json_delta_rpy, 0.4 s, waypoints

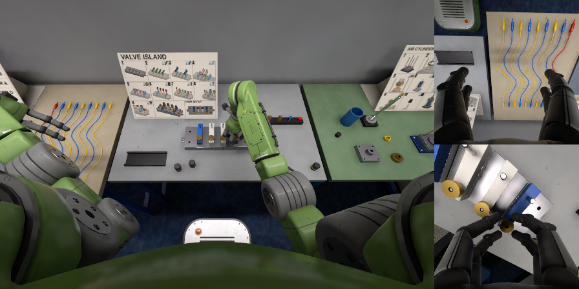R 486 -77 86, 0 0 -100, 63 -78 0, 17, tips 19 -16 147, 18 17 147, -18 16 146, -18 -17 147. L 402 576 252, 0 0 -100, 0 100 0, 126, tips 18 74 147, 18 -74 147, -18 -74 147, -18 74 147. Base. Head 0 62. Camera 98 2 748, 47 0 -88, 0 -100 0

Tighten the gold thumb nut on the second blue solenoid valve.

{"right": {"position": {"x": -0.3, "y": -0.1, "z": 0.3}, "rotation": {"roll": 0.0, "pitch": 0.1, "yaw": 3.6}, "grip": 0.08, "thumb": {"thumb_x": 0.0, "thumb_y": 5.0, "thumb_z": 0.0}, "index": {"index_x": 0.0, "index_y": -5.0, "index_z": 0.0}, "middle": {"middle_x": 0.0, "middle_y": -4.0, "middle_z": 0.0}, "ring": {"ring_x": 0.0, "ring_y": 5.0, "ring_z": 0.0}}, "left": {"position": {"x": -0.3, "y": -0.1, "z": 0.1}}, "base": {"forward": 0.1, "left": 0.0, "turn_left": 0.0}, "head": {"pan": 0.0, "tilt": -0.1}}
